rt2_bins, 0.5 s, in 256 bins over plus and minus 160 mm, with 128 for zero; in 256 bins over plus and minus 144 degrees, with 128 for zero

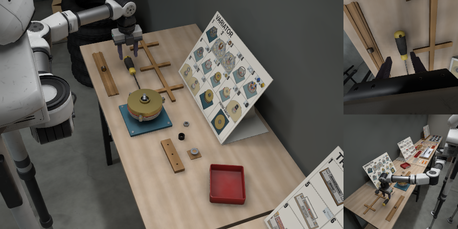R 593 494 920, 0 -1 -100, 100 -1 0, 50. Base. Camera 248 -831 1982, 26 64 -72, 93 -36 3

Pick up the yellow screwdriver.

0 130 149 119 128 128 128 138 128 128 128
